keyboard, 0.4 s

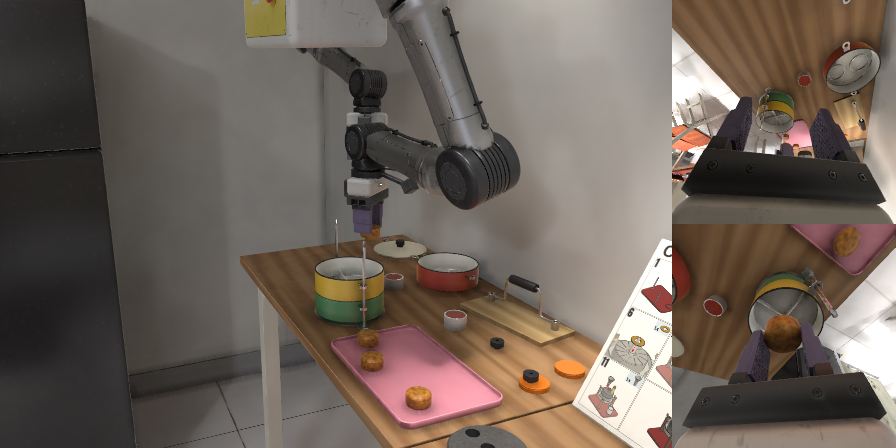R 62 354 1240, 0 100 0, -46 0 -89, 39. L 73 259 1534, -3 99 -14, 98 0 -22, 70. Base. Camera 562, 0 27 96, 100 1 0

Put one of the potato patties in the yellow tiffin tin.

R> a1 f60 w6 x2
